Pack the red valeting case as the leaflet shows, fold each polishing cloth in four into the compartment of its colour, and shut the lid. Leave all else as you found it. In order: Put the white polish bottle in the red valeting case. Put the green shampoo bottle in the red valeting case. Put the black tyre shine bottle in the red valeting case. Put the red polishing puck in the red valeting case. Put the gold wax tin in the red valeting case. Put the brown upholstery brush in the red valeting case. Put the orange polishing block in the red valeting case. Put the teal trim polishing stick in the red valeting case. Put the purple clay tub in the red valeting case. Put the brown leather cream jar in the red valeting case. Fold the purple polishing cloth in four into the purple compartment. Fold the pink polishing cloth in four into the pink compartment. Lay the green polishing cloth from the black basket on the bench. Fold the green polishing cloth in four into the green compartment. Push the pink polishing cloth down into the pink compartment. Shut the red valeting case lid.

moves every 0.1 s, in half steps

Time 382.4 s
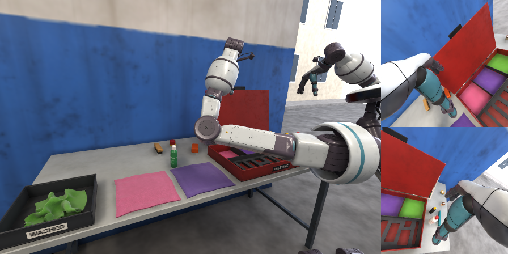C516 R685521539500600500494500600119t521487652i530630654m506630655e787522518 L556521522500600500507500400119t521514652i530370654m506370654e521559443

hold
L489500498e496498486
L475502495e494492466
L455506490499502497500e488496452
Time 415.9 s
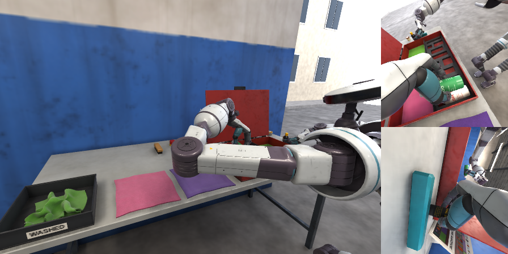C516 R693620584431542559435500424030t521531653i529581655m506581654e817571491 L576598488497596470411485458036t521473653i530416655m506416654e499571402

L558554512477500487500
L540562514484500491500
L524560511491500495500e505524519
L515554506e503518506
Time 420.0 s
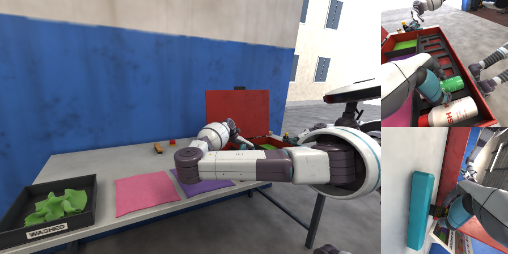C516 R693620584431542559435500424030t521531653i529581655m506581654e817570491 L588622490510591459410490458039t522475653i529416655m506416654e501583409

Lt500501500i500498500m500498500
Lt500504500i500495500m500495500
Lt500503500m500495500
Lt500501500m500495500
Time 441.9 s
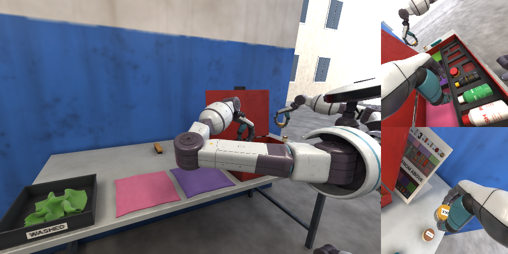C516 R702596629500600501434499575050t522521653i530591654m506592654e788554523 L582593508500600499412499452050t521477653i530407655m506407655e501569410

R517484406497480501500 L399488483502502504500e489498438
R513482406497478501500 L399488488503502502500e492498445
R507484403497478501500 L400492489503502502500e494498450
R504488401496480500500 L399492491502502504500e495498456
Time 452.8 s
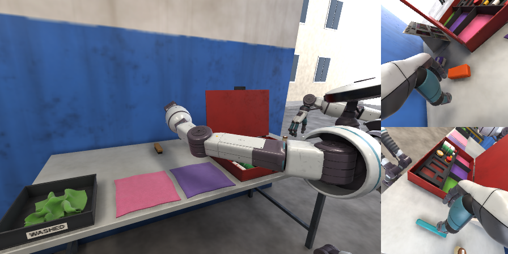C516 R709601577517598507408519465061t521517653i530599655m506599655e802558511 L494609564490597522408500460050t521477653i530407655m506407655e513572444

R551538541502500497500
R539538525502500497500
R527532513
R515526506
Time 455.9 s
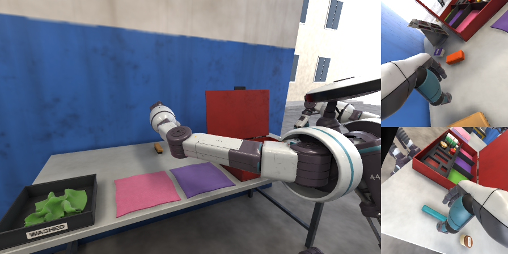C516 R718609582519598508408520465061t521517653i530599655m506599655e786563497 L470608560490597522408500460050t521477653i530407655m506407655e490572440

R533500507 B504517500
R534502506 B504517500
R535500504 B504516500
R534500506 B504516500
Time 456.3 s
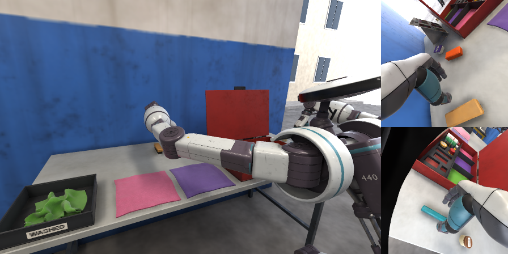C516 R717609582519598508409520465061t521517653i530599655m506599655e780563494 L463608558490597522408500460050t521477653i530407655m506407655e482572439

R530500508 B504516499
R528500507 B504515500
R528500504 B504514500
R529500505 B504514500
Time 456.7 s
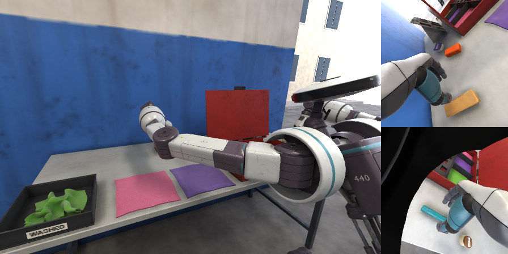C516 R717609582519598508408521465061t521517653i530599655m506599655e775563492 L456609557490597522408500460050t521477653i530407655m506407655e476572438

R528500504 B503513500
R525500505 B503512500
R523500504 B503512500
R521500503 B503511500
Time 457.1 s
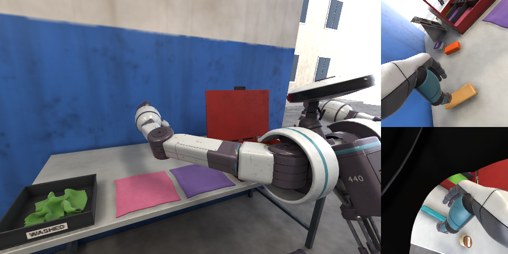C516 R717609582519598508408520465061t521517653i530599655m506599655e770564490 L451608556490597522408500460050t521477653i530407655m506407655e470572437

R519500504 B502510500
R517500503 B502508500
R515502502 B502507500
R512502503 B502506500
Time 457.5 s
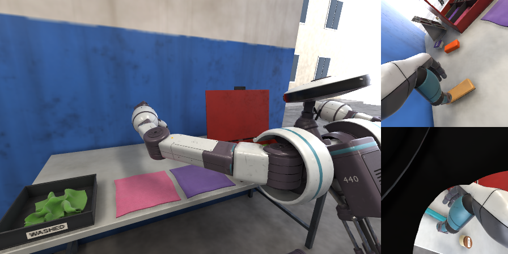C516 R717609582519598508408521465061t521517653i530599655m506599655e767564489 L447608556490597522408500460050t521477653i530407655m506407655e467572436

R510500503 B501505500
R506498501 B501504500
R504500500
R504500500
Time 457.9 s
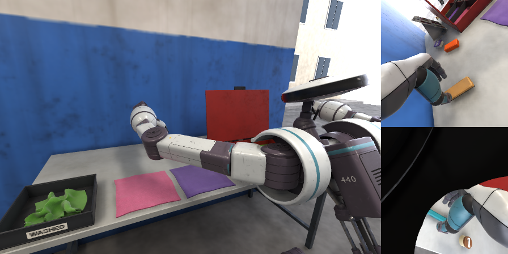C516 R717609582519598508408521465061t521517653i530599655m506599655e765564488 L445609555490597522408500460050t521477653i530407655m506407655e465572436

hold
hold
hold
hold
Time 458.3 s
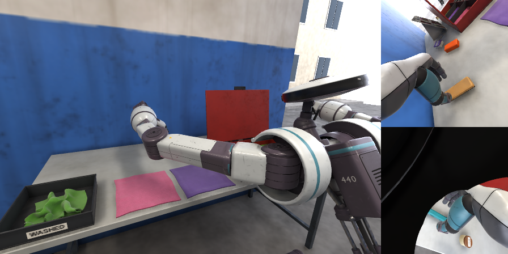C516 R717609582519598508408521465061t521517653i530599655m506599655e765564488 L446608556490597522408500460050t521477653i530407655m506407655e465572436

Re499512502 L500510500t500502500i500497500m500497500e497514498
L501522498t500504500i500496500m500495500e495518497
L499532497i500496500
L498530499501502498500
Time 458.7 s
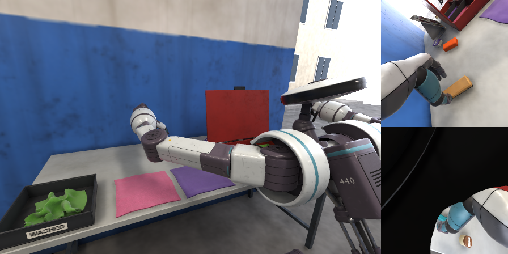C516 R717609582519598508408521465061t521517653i530599655m506599655e765565488 L446612555490597522408500460057t521480653i530403655m506403655e464575435

L499538497
L500538500
L502534501
L502532501
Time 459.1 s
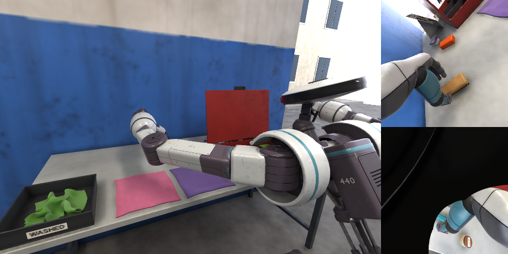C516 R717609582519598508408521465061t521517653i530599655m506599655e765565488 L446620555491597522408500461058t521481653i530403655m506402655e465579435

L501528498
L498522499
L498516499
L500512500
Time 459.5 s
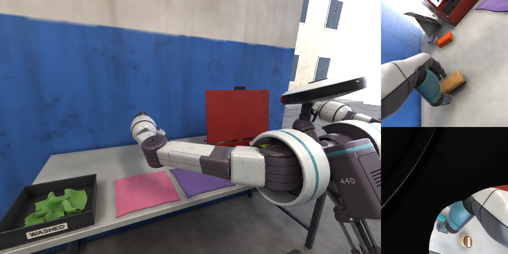C516 R717609582519598508408521465061t521517653i530599655m506599655e765565488 L446625555491597522408500461058t521481653i530403655m506402655e465581435

hold
L500502500
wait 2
Lt500496500i500504500m500504500
Lt500494500i500505500m500505500
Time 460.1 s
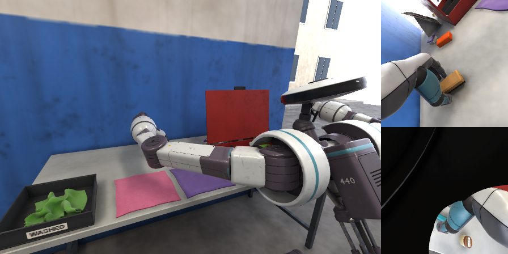C516 R717609582519598508408521465061t521517653i530599655m506599655e765565488 L446626555491597522408500461058t521481653i530403655m506403655e465582435

Li500505500m500505500
Lt500496500i500505500m500505500
Lt500497500i500505500m500505500
Lt500497500i500505500m500505500
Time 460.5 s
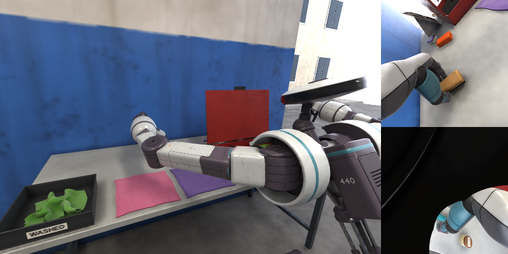C516 R717609582519598508408521465061t521517653i530599655m506599655e765565488 L446626555491597522408500461045t521475653i530410655m506409655e465582435

Lt500497500i500505500m500505500
Lt500496500i500505500m499505500
Lt500496500i500505500m499505500
Lt500496500i500505500m500505500
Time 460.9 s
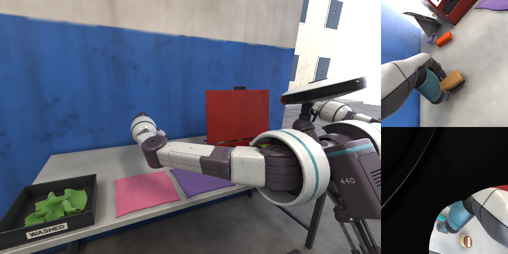C516 R717609582519598508408521465061t521517653i530599655m506599655e765565488 L446626555491597522408500461037t521472653i530415655m506415655e465581435

Lt500499500i500501500m500501500
Lt500494499i500504499m500501499
Lt501488498i500507498m500502499
Lt501485496i500509497m500504498
Lt501486497
Lt501485497i500510498m500506499
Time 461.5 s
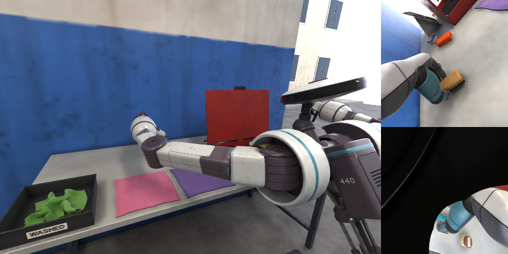C516 R717609582519598508408521465061t521517653i530599655m506599655e765565488 L446626555491597522408500461033t521470653i530417654m506416654e465582435

Lt501486497
hold
hold
L501484498
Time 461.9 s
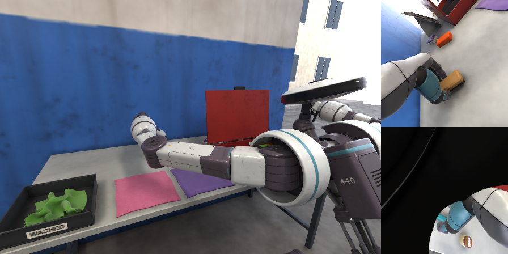C516 R717609582519598508408521465061t521517653i530599655m506599655e765565488 L446626555491597522408500461033t521470653i530417655m505417655e465582435

L501466498
L503442495e494470494
L507430488e489466487
L521424471e478472462
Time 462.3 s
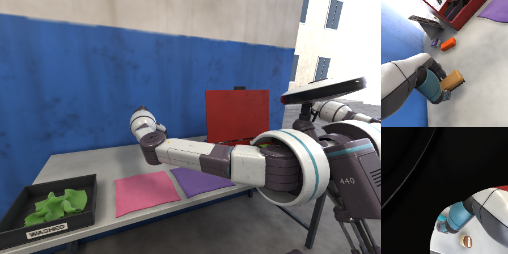C516 R717609582519598508408521465061t521517653i530599655m506599655e765565488 L447613553491597522408500460033t521470653i530417655m505417655e463577433

L536430454e470482439
L545440438
L552450433
L559462433
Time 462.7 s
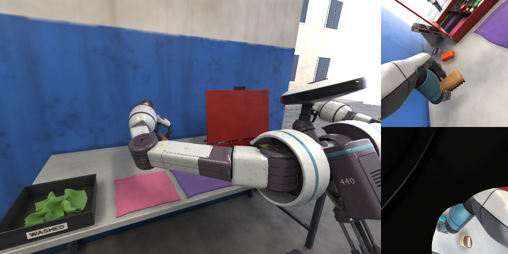C516 R717609582519598508408521465061t521517653i530599655m506599655e765565488 L457601540490597523408500460033t521470653i530417655m505417655e457574418

L563470435e477496427
L567478435e480494431
L573482438e484496435
L578486441
